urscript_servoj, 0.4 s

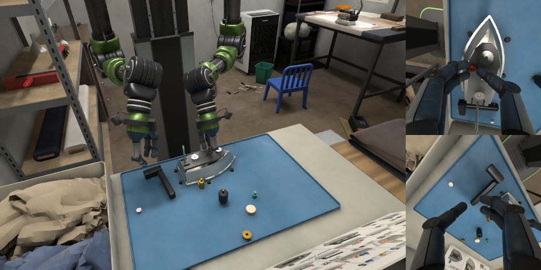R joints -13 -14 121 -30 -80 -134, 416 -198 958, 0 -1 -100, -82 58 0, 22, tips 0 -20 146, 12 19 147, -12 19 147. L joints -43 -11 106 -26 -72 -133, 358 15 881, -10 2 -100, 99 4 -10, 12, tips 0 14 145, 12 -16 147, -12 -13 146. Torso joints 749. Base. Camera 975 -220 1419, -76 26 -59, 36 93 -4
servoj([-0.2321, -0.2412, 2.1073, -0.5189, -1.3885, -2.3312]) # right
rq_move(210) # right
set_thumb([0.000, -0.020, 0.146]) # right
set_index([0.012, 0.019, 0.147]) # right
set_middle([-0.012, 0.019, 0.147]) # right
servoj([-0.7505, -0.1864, 1.8522, -0.4506, -1.2572, -2.3130]) # left
rq_move(232) # left
set_thumb([0.000, 0.014, 0.145]) # left
set_index([0.012, -0.016, 0.147]) # left
set_middle([-0.012, -0.013, 0.146]) # left
set_torso([0.749])
set_base([0.000, 0.000, 0.0000])

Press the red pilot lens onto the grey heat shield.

set_middle([-0.012, 0.018, 0.147]) # right
servoj([-0.7703, -0.2194, 1.9245, -0.4768, -1.2634, -2.2963]) # left
rq_move(228) # left
set_thumb([0.000, 0.016, 0.145]) # left
set_index([0.012, -0.015, 0.147]) # left
set_middle([-0.012, -0.014, 0.146]) # left
set_base([0.000, 0.000, -0.0002])
